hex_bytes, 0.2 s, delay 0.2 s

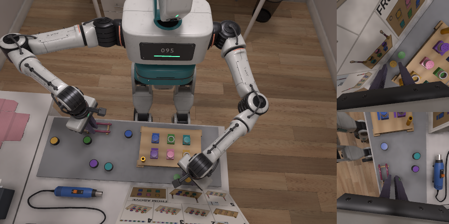R -273 857 329, 0 100 0, -32 0 -95, 13. L 132 938 145, 0 100 0, -67 0 74, 41. Base. Camera 989, 4 90 43, 100 -5 0

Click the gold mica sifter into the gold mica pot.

800800800800800800E5F80680288A7FD7F38029B4800800800
